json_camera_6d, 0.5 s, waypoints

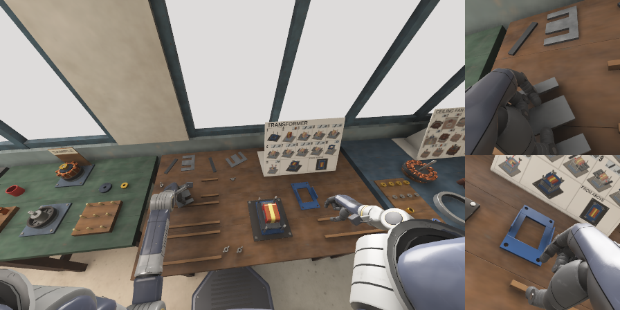R 412 242 657, -18 65 74, -8 -76 65, 24, tips 15 20 124, 15 74 125, 6 43 74, -10 41 66, -21 39 59. L -251 204 776, 20 55 81, 54 63 -56, 20, tips 17 -23 107, 17 -71 108, 6 -45 63, -10 -43 56, -22 -42 51. Base. Camera 1543, 0 -65 -76
{"right": {"position": [0.412, 0.242, 0.657], "rotation": [-0.980, -0.057, -0.189, -0.081, -0.757, 0.648], "gripper": 0.024, "thumb": [0.015, 0.020, 0.124], "index": [0.015, 0.074, 0.125], "middle": [0.006, 0.043, 0.074], "ring": [-0.010, 0.041, 0.066], "little": [-0.021, 0.039, 0.059]}, "left": {"position": [-0.251, 0.204, 0.776], "rotation": [0.821, -0.545, 0.173, 0.536, 0.629, -0.563], "gripper": 0.020, "thumb": [0.017, -0.023, 0.107], "index": [0.017, -0.071, 0.108], "middle": [0.006, -0.045, 0.063], "ring": [-0.010, -0.043, 0.056], "little": [-0.022, -0.042, 0.051]}, "base": [0.000, 0.000, 0.000]}

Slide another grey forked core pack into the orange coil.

{"right": {"position": [0.412, 0.242, 0.657], "rotation": [-0.980, -0.057, -0.189, -0.081, -0.758, 0.648], "gripper": 0.024, "thumb": [0.015, 0.020, 0.124], "index": [0.014, 0.073, 0.125], "middle": [0.006, 0.043, 0.074], "ring": [-0.010, 0.041, 0.066], "little": [-0.021, 0.039, 0.059]}, "left": {"position": [-0.241, 0.237, 0.744], "rotation": [0.921, -0.389, 0.033, 0.321, 0.708, -0.629], "gripper": 0.005, "thumb": [0.017, -0.031, 0.104], "index": [0.019, -0.062, 0.105], "middle": [0.006, -0.045, 0.063], "ring": [-0.010, -0.043, 0.056], "little": [-0.021, -0.041, 0.051]}, "base": [0.000, 0.000, 0.000]}
